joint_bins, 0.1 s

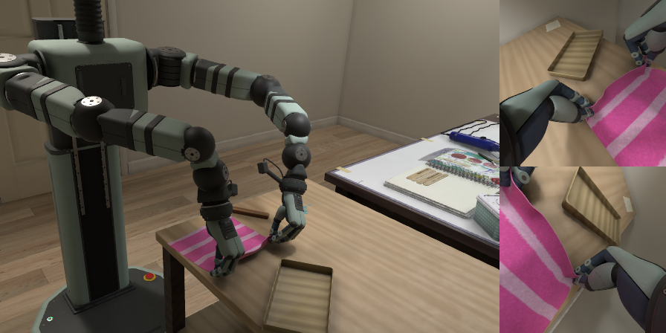R joints 81 -14 99 26 69 31 -67, 595 31 16, -23 -16 -96, 96 9 -25, 0, tips 9 34 105, 19 38 104, 4 43 107, -10 38 103. L joints 79 43 91 71 50 -7 -56, 585 189 24, -28 -44 -85, -96 12 26, 0, tips 12 -34 105, 18 -42 105, 2 -37 105, -11 -38 102. Torso joints 664. Camera 1144 -387 544, -69 61 -39, 64 76 5

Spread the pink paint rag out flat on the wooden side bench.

124 129 143 129 127 143 120 0 128 128 128 128 128 128 128 128 128 128 128 128 129 128 128 128 129 128 128 0 128 128 128 128 128 128 128 128 128 128 128 128 127
